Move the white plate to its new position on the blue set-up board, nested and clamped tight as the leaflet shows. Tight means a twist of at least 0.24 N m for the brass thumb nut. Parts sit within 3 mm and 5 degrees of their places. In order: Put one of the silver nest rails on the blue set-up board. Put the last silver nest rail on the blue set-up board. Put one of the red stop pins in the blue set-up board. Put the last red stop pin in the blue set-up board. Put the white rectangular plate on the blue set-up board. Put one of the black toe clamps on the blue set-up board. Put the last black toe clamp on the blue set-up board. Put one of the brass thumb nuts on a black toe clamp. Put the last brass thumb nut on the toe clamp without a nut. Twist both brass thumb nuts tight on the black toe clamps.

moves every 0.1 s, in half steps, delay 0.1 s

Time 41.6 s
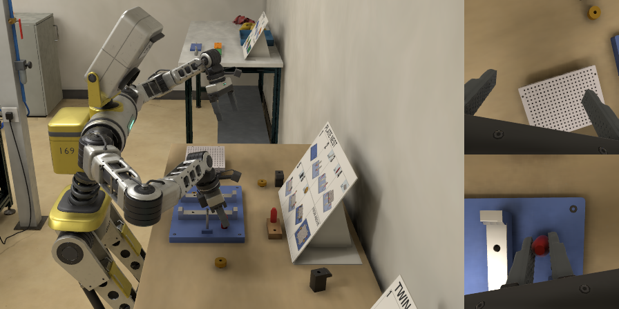C524 R502713602534594508523500403018e454658532 L504673729531594484453500412110e437657775

hold
hold
R500494500
R500480500
R511462502500498500500
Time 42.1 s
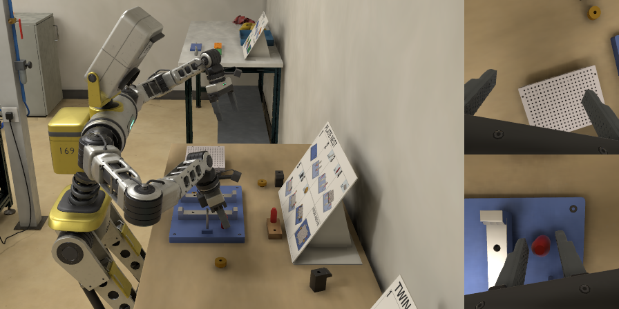C524 R502712602534594508523500403035e454658532 L504673729531594484453500412110e437657775

R537446508500494500500
R565446515500490500505
R593458522500484500500
R607472525498482501500
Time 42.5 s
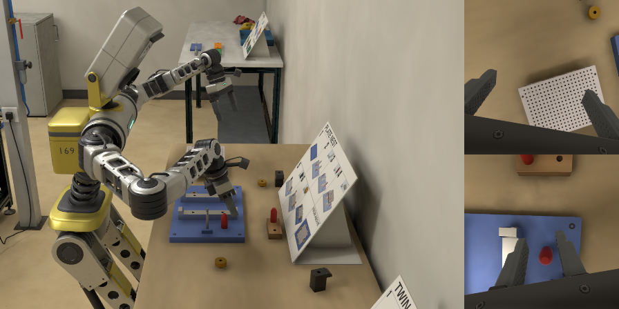C524 R510702604534594510527501404040e458655535 L504673729531594484453500412110e437657775

R602484525498484501500
R583496519500486500500e541494543
R553508511501490497500
R527514505
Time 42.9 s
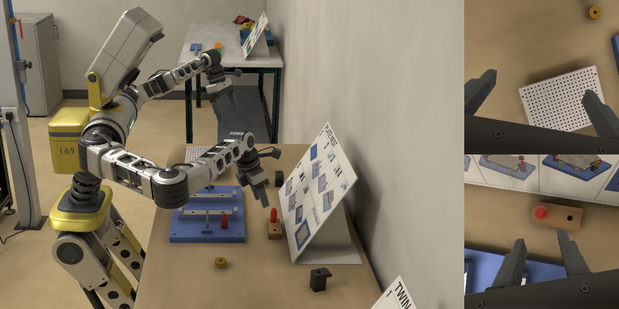C524 R531698609531594513539500408040e469653545 L504673729531594484453500412110e437657775

R511510500
R503504501500500500500
hold
hold
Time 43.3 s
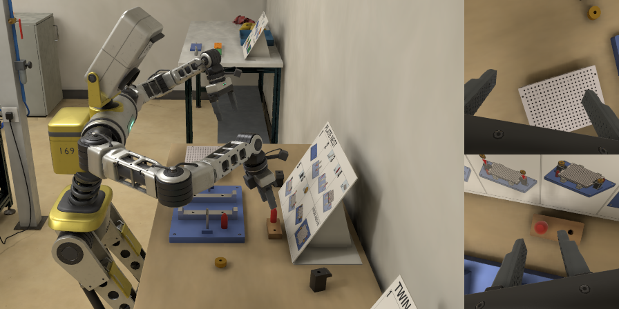C524 R535700610531594514540500409040e471654547 L504673729531594484452500412110e437657775

R505516502
R512534504499500498500
R517546507
R518550508
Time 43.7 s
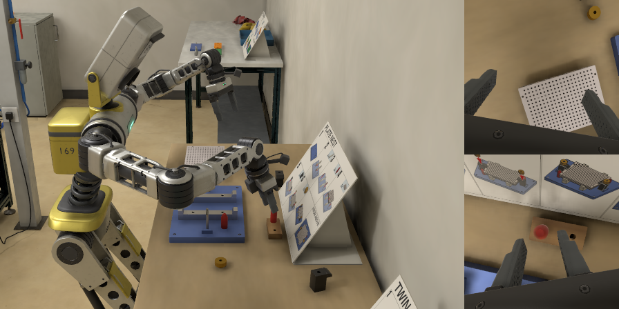C524 R537705611532594514541500409040e472656548 L504673729531594484452500412110e437657775

R513540506
R508526504
R505512502
hold
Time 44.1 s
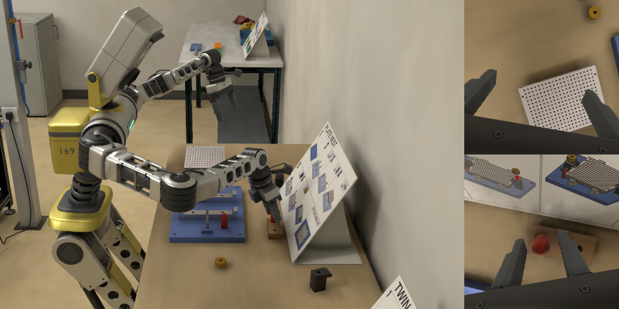C524 R539713612532594514540500409040e473660550 L504673729531594484452500412110e437657775

hold
R500500500500500500460
hold
hold
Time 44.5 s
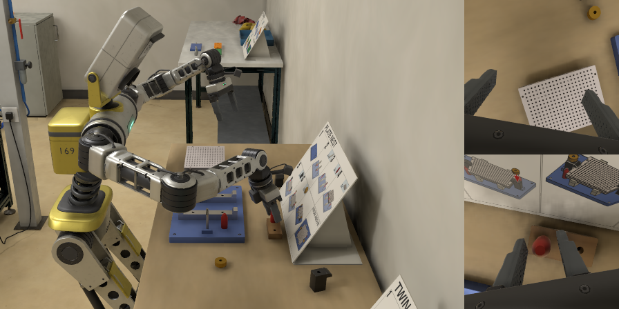C524 R539713612532594514540500409022e473660551 L504673729531594484452500412110e437657775

hold
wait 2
R500482500
R496462501
R479446514500496500500
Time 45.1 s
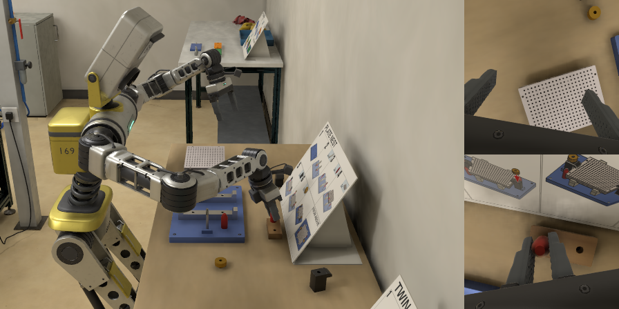C524 R539711612532594514541500409018e473659551 L504673729531594484453500412110e437657775

R458440530500492500500
R433452550498488501500
R412470563499484503500
R406486570501484502500e509486512
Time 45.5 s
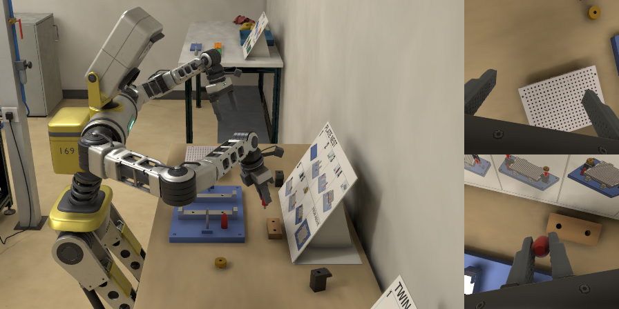C524 R530700618531594515546499411018e473655550 L504673729531594484452500412110e437657775

R404496571501484502500
R402500571501482502500
R402500571501482502500
R405502568500482500500
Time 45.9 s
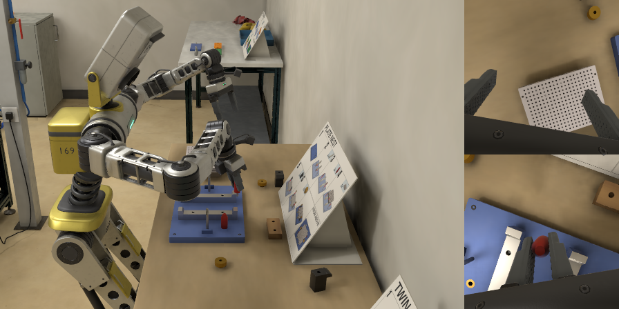C524 R509698634529594519557500418018e476653554 L504673729531594484452500412110e437657775

R409502567500484500500
R416506562500484500500
R423512558500486500500
R431522550501488502500e521504552
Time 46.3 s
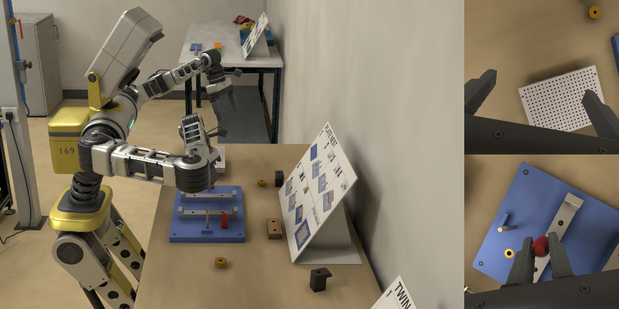C524 R489699649526594522567499425018e481653565 L504673729531594484453500412110e437657775

R443528542503490501500
R463530526502494499500
R483530511500496500500
R495518504
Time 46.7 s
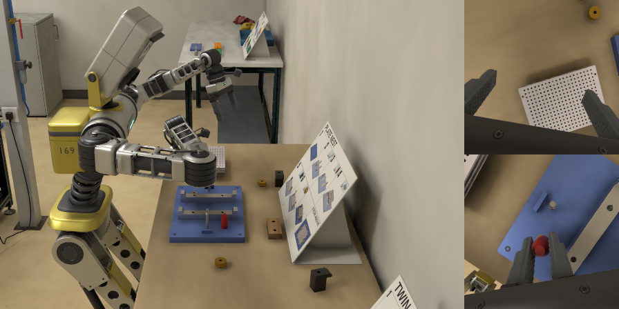C524 R477704658525594525572500430018e485655575 L504673729531594484452500412110e437657775

hold
R500500500
hold
R499502498
R500506500
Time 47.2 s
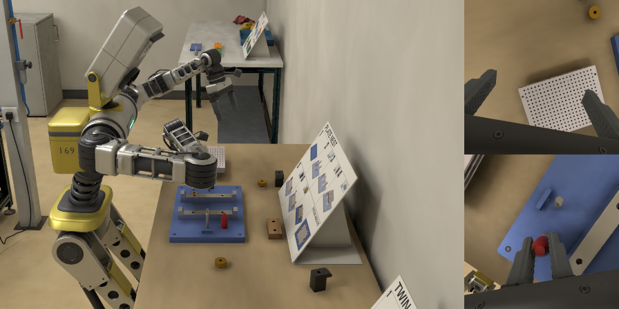C524 R476707658524594525572500431018e485657576 L504673729531594484452500412110e437657775

R500508500
R500510500
R500512500
R502512499
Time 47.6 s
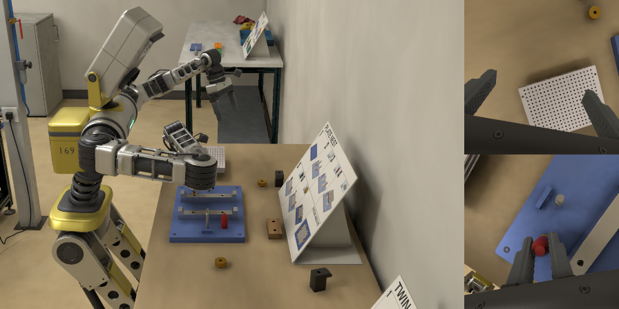C524 R476709658524594525572500431018e485658576 L504673729531594484453500412110e437657775

R502510499
R500510500
R500510500
R500512500
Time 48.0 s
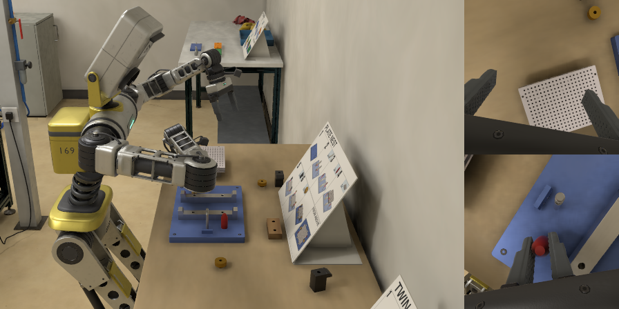C524 R476711658524594525572500431018e485659575 L504673729531594484453500412110e437657775

R500512500
R500508500
R500506500
hold
hold
R500500500
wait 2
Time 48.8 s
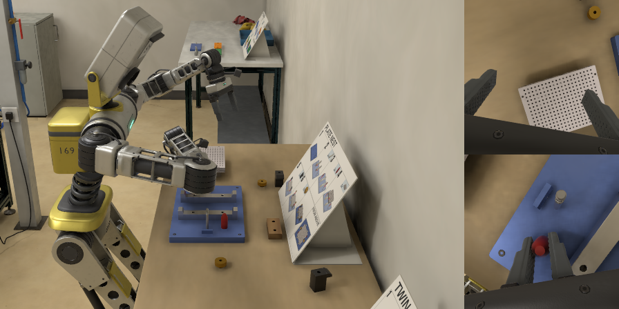C524 R476713658524594525572500431018e485660575 L504673729531594484452500412110e437657775

hold
R500500500500500500517 L495506504501508502460
R500498500 L489516510501516504460
R500484500 L479526518503528503460
R501462502 L470536523503538503462
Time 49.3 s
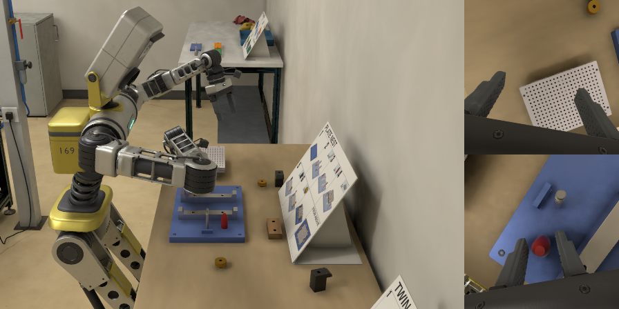C524 R476713658524594525572500431035e485660575 L503675730528594483447500415074e435657776

R501434508499492503500 L464542530503546503500
R506414521499482503500 L461548533501554504500
R513428547496464501500 L460550536499556504500
R517458570496446501500 L460550536499556503500
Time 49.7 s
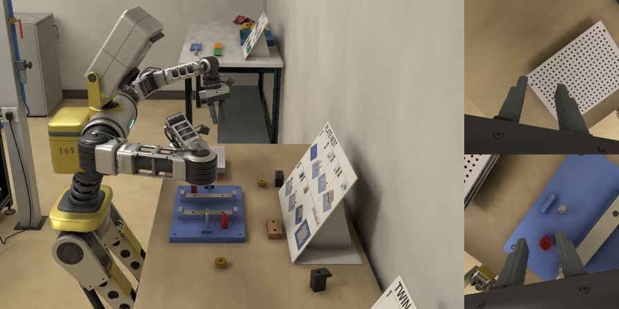C524 R477699660522594526577500436035e485653577 L495684737519595477421500438036e423655779

R518488581499436503500 L460552536498556501500
R518510581501436502500 L461552533496554499500
R518530572503442501500 L466548529495548498500
R514544561504450501500 L471544525495540498500
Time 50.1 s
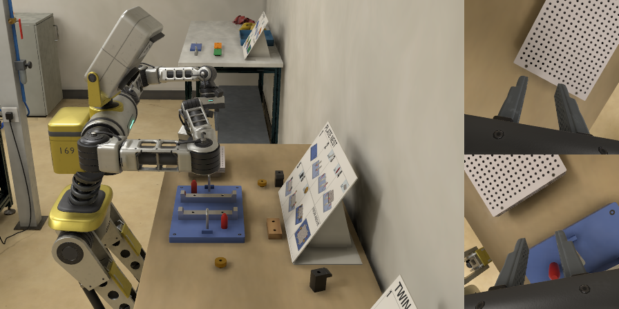C524 R481695677507595531597501476035e487652589 L487695744506595469403499476036e414650780

R509544537504468499500 L478536516497528499500
R504538516504486499500 L488526509498516501500
R501524504502496499500 L495514504
L500506500500502500500
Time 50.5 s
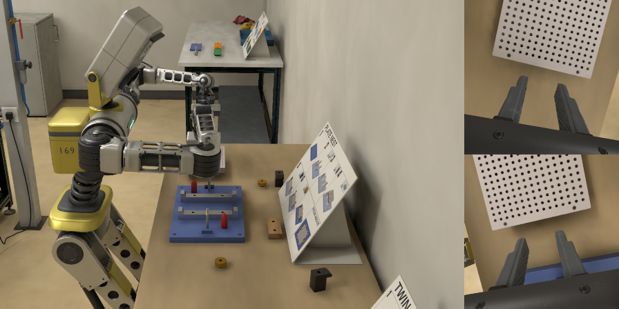C524 R483703686498594534600501501035e487658595 L482703748500594466400499498036e411648780

hold
L500500500
R500502500 L500502500
R499516504 L501516497
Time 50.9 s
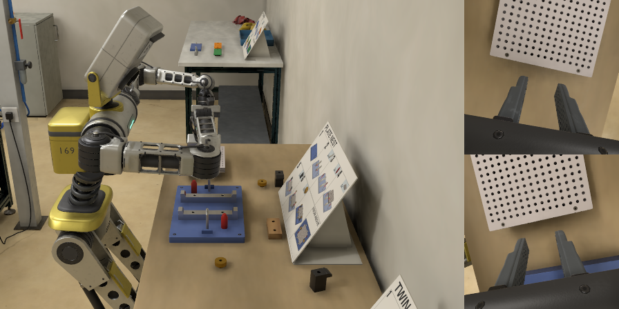C524 R483705686499594534600501501035e487659595 L482704748500594466400499499036e411648780

R500532506499500498500 L502532495
R502534510501500497500 L503536490501500497500
R500528513 L502532489
R500518511 L500520489
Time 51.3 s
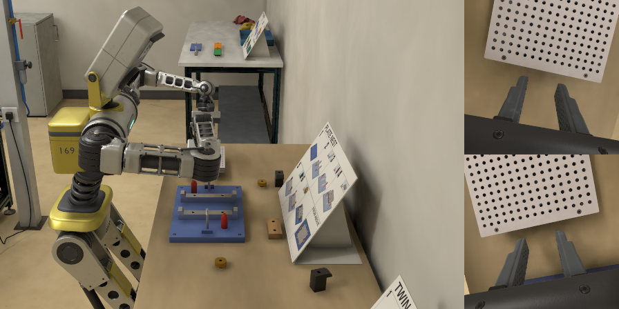C524 R483711688500594534600500501035e487662596 L482710747501594466400500499036e412649780

R500508511 L500508489
R500502511 L500502489
R500500511 L500500489
R500498511 L500500489
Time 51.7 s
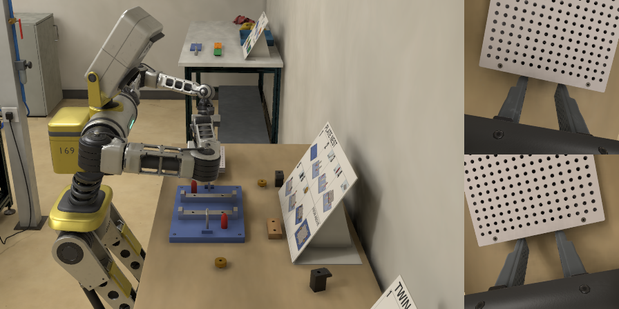C524 R483712690500594534600500501035e487663599 L482712744501594466400500499036e412650780

R500498513 L502500487
hold
hold
R497478510 L499480485
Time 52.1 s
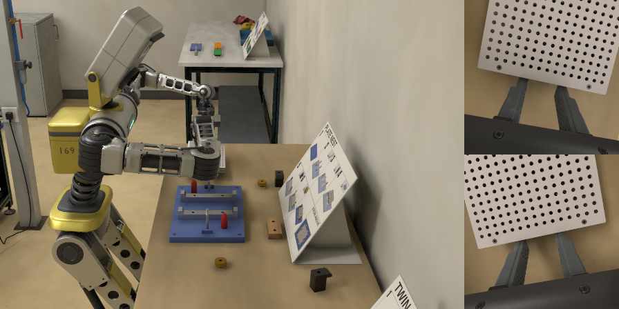C524 R483713690500594533600500501036e487663600 L483712744501595468400500498036e413650780

R498458507 L500462483
R498438494 L500444470
R500430477 L502434453
R501436457 L503438433
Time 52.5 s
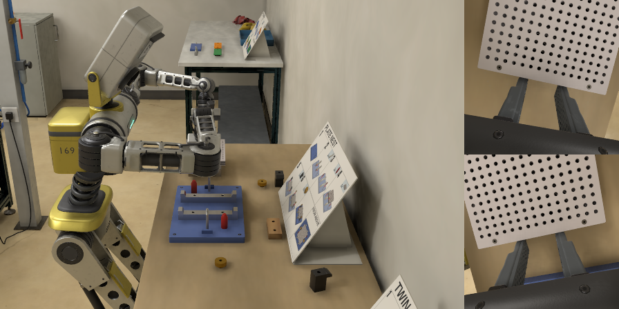C524 R483704688500595532600500501036e487659599 L483703742501595468400500498036e413649780

R503446444 L505450420
R502458435 L506462411
R503468431 L507472406
R503478427 L505480402e567532486
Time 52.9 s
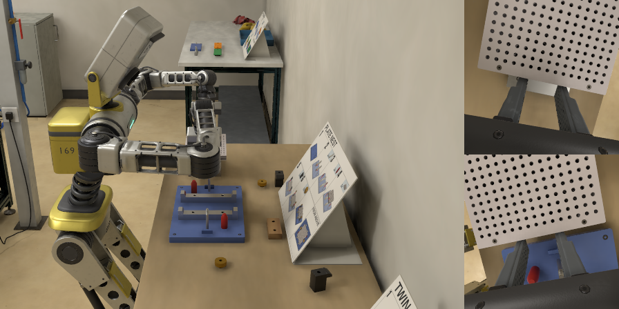C524 R484694673500595532600500501036e487654586 L484694727501595469400500498036e420654779

R503482427 L507484402e570528483
R503486427 L507486402
R501488427 L507488402
R501488425 L505490401
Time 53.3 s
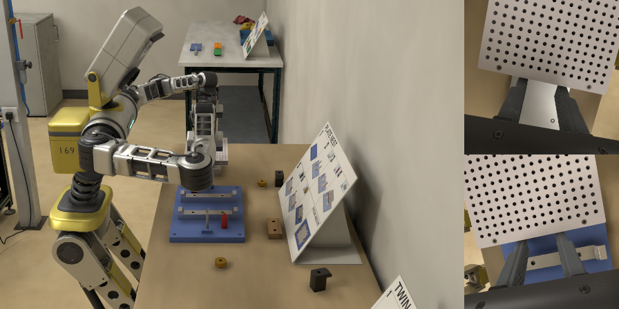C524 R486691654500595533600500501036e483653568 L485690708501595469400500499036e435661776

R503488425504500501500 L505490401
R503488427 L506488400
R503488427 L507488402
R501490427 L505492402
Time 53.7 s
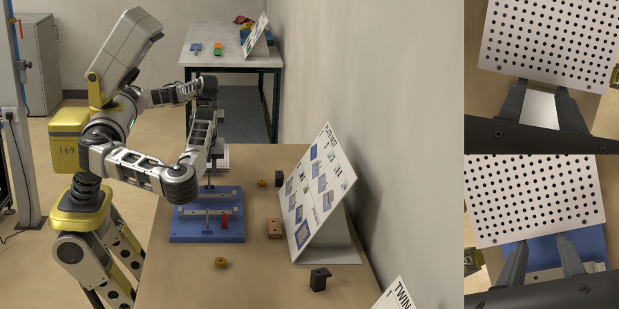C524 R487689635500595532600500501036e474654551 L486689689500595469400500499036e453666766

R500494430 L506494404
R503500431 L507498408
R502506435504500499500 L506504411
R502514440e441502455 L506514415
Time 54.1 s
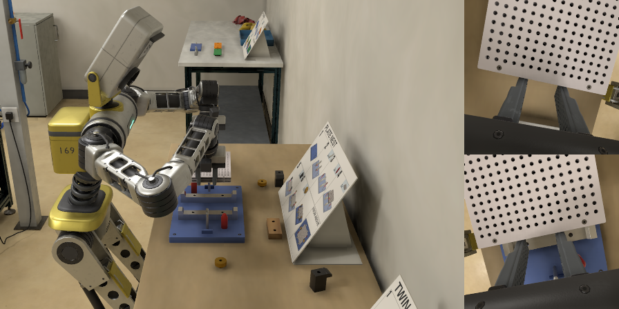C524 R488688618500595532600500501036e461655537 L488688672500595469400500499036e467667753

R502524446e443504461 L504524422
R500538460e454510472 L504536435e521520458
R499546475 L503544450e509520473
R499542492 L503542467
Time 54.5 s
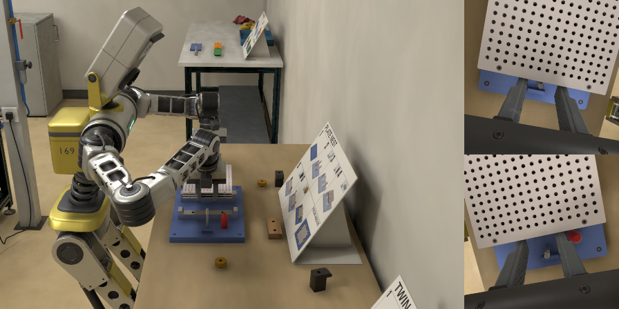C524 R488695605500595532600500500036e449656529 L488695659500595469400500499036e474670742

R497534503 L501534478
R497518510 L501516485
hold
L500498489
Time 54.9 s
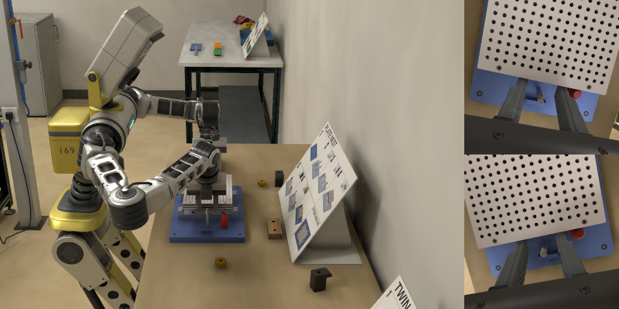C524 R488701603500595532600499500036e446658527 L489702657500595468400500499036e474673741

hold
R497500514
R496506512 L498504490
R496512512507498502500 L498510488496498501500
R498518511 L498516488
R498520513 L500518489
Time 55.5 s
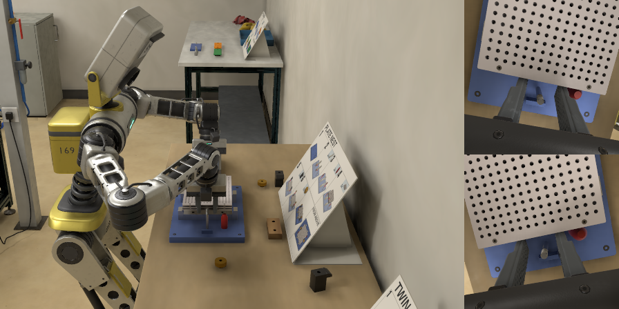C524 R488703603500595533600500500036e445659527 L488703657500595469400500499036e474674741

R498520513 L500518489
R498518513 L500518489
R498516511 L500516487
R498514511 L500512489
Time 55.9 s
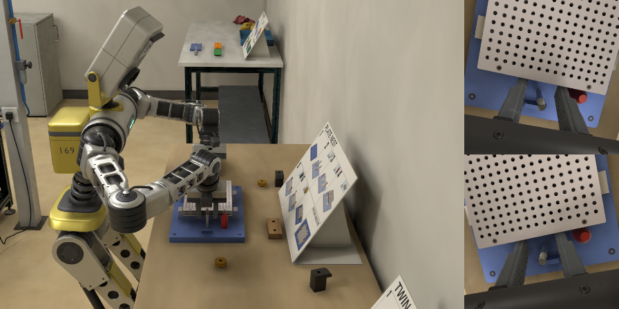C524 R488708603500594533600500501036e445660527 L488708657500595469400499499036e473676741

R497512514 L500510489
R497510514 L500510489
R498506511 L500506489
hold
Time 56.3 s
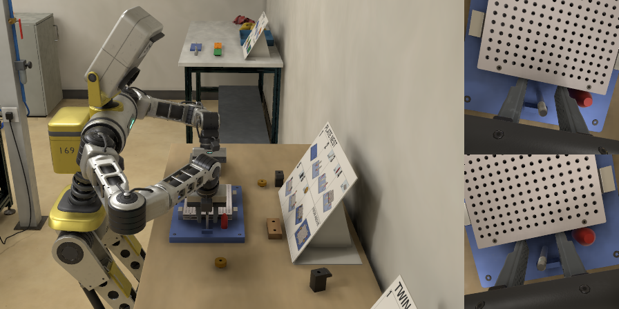C524 R488711603500594533600500501035e445661527 L488711657500595469400499499036e472678742

R498502511
hold
R497500510
R499500503 L499500498
R498496494 L499498504
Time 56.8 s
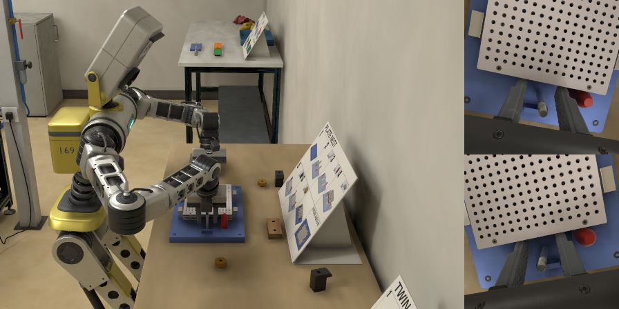C524 R488711603500594533600500501035e445661527 L488711657500595468400499499036e472678742

R498484488 L500488511
R499470485500502500500 L501476515
R505446483498510501500 L502454510
R512424479496520501500 L504432505
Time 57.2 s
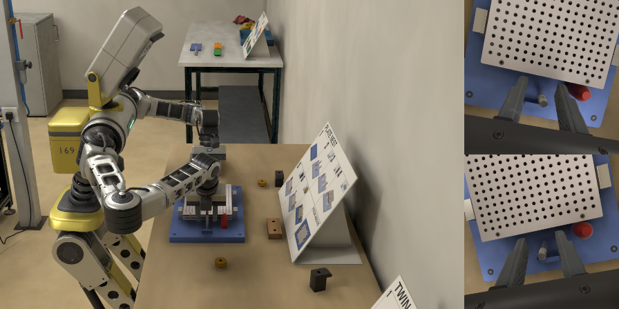C524 R488707601500594535600500500035e443660526 L488708659500594467400500499036e471677744

R522420462494538502500 L527422511
R530426447494556502500 L556428525
R534432441496564501500 L581458535498500501500
R536438440496564499500 L598488543498500501518
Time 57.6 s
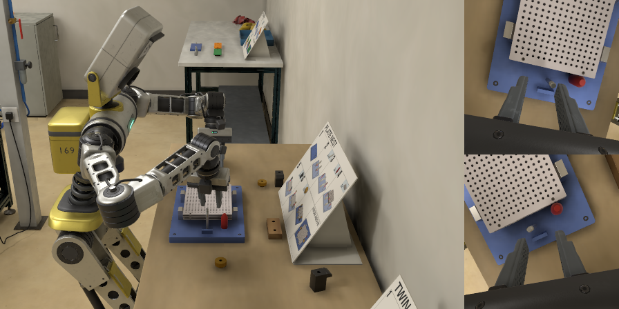C524 R493691593508595530596501472035e440655525 L494692662500594467400500499036e474668744

R536442440497564499500 L604508547
R534444441501562497500 L604516547499500498500
R531452444502558495500 L604520546
R527462452504550494500 L602522546499500498500
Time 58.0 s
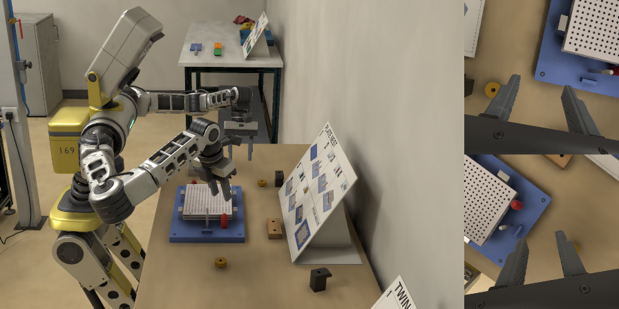C524 R500677579522595522572500430035e437651524 L517692672499594465400499499054e475667743

R520482467503534497500 L596524542
R510500481501520497500 L589524540
R505506492 L581526535
R501502497500502500500 L570526530499500496500
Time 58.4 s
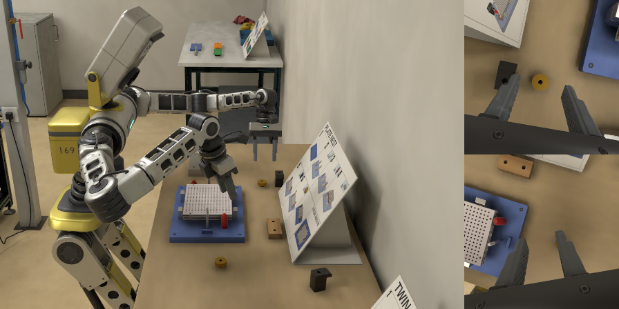C524 R505673572530594517549500413035e435651523 L538697681499593465400499499054e478664737

L548526521
L526522514
L512514504
L504506501
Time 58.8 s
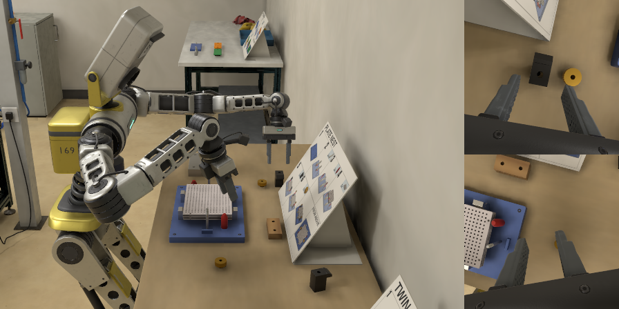C524 R505673571530594516548500412035e435651523 L549702686500593464400500499054e481663730

hold
hold
L500516494
L497532486
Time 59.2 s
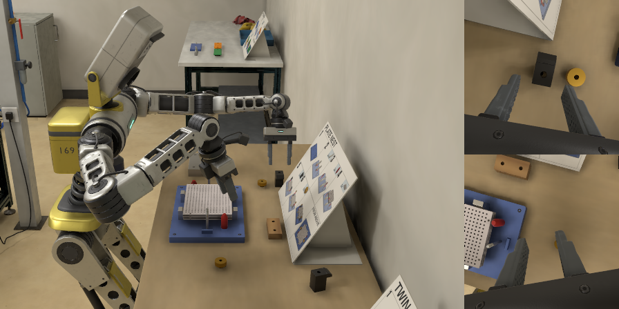C524 R505673571530594516548500413035e435651523 L549703686501593464400500499054e482663730

L498544482
L500546481
L501538485
L501524491
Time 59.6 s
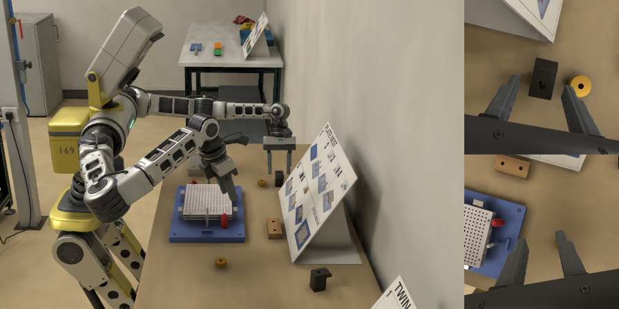C524 R505673571530594516549500413035e435651523 L549712683501593464400500499054e481667728

L501512496500498500500
hold
hold
L500498500500500500460
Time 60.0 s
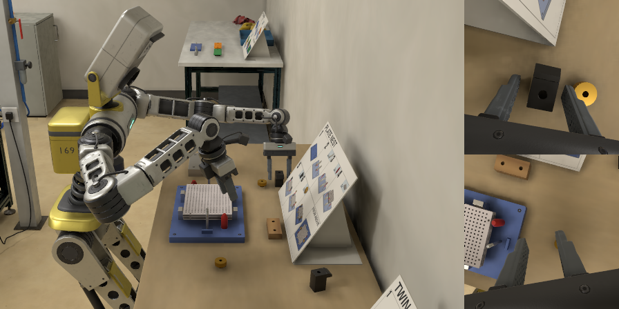C524 R505673571530594516549500413035e435651523 L549715681501593464400500498054e481669727

L500500500500500500460
L500500500500500500464
hold
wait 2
L497484499
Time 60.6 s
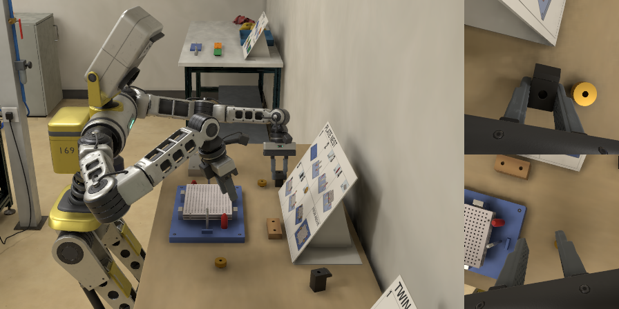C524 R505673571530594516549500413035e435651523 L549715681501593464400500498028e481669727

L490466497
L471450489
L448442480
L426444471
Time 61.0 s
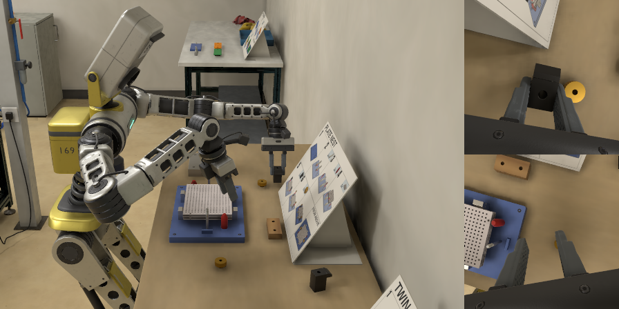C524 R505673571530594516549500413035e435651523 L546709680501593464400500498028e481667730

L409452467
L400460464499502503500
L397464463
L397468461
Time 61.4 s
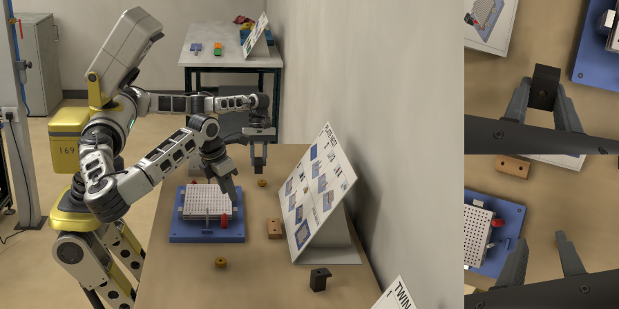C524 R505673571530594517549500413035e435651523 L527698673501593464400501498028e476667740

L399472462
L404476464
L409478467
L418482468
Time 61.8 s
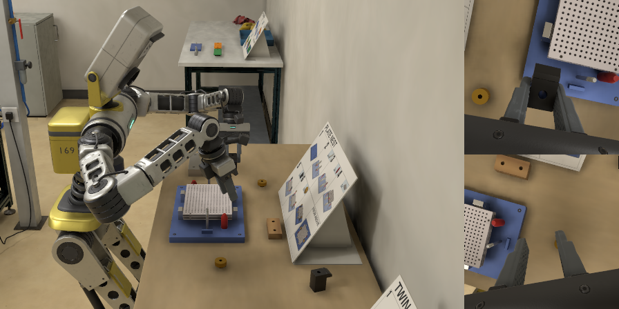C524 R505673571530594517549500413035e435651523 L505691665501593464400501499028e474667744

L428488473
L450498480
L473506489
L487508494
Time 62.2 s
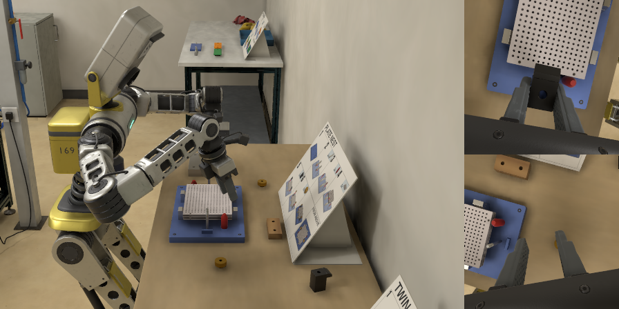C524 R505673571530594516549500413035e435651523 L490689660501593464400500499028e474667744

hold
L500500500
hold
hold
L501504502
